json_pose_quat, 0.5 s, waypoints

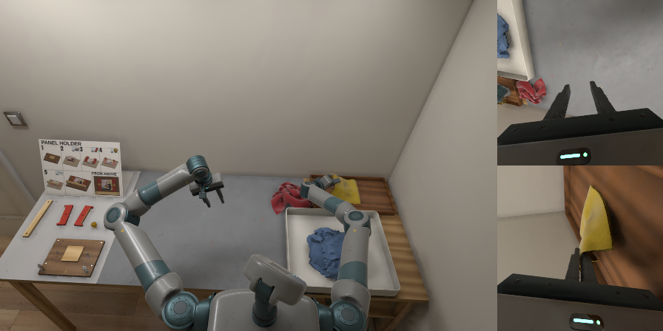R 913 -395 75, 61 -71 -36, 0 45 -89, 5. L 584 211 259, 17 -17 -97, -25 94 -21, 50. Base. Camera -287 39 1349, 71 3 -70, 5 -100 2
{"right": {"position": [0.913, -0.395, 0.075], "rotation": [0.272, -0.171, 0.806, -0.498], "gripper": 0.005}, "left": {"position": [0.584, 0.211, 0.259], "rotation": [0.071, -0.135, 0.983, -0.098], "gripper": 0.050}, "base": [0.000, 0.000, 0.000]}

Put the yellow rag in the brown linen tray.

{"right": {"position": [0.903, -0.401, 0.055], "rotation": [0.266, -0.148, 0.842, -0.446], "gripper": 0.003}, "base": [0.001, -0.001, 0.000]}
